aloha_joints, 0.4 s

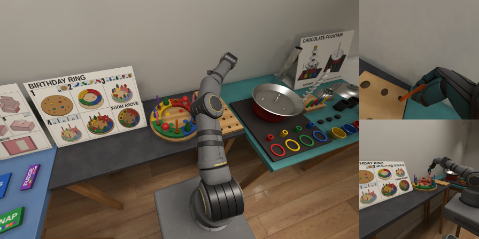R joints 7 66 -63 49 -106 -56 145, 629 -298 86, 0 0 -100, 94 -35 0, 2, tips 11 31 104, 17 48 106, 3 43 103. Torso joints 450. Base. Camera 12 134 617, 60 -20 -78, -32 -95 0
[0.116, 1.145, -1.099, 0.847, -1.845, -0.976, 2.533, 0.02, 0.011, 0.031, 0.104, 0.017, 0.048, 0.106, 0.003, 0.043, 0.103, 0.450, 0.000, 0.000, 0.000]

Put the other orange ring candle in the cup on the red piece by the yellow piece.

[0.059, 1.084, -1.142, 0.867, -1.883, -1.025, 2.580, 0.00, 0.015, 0.040, 0.101, 0.017, 0.039, 0.102, 0.003, 0.043, 0.103, 0.450, 0.000, 0.000, 0.000]
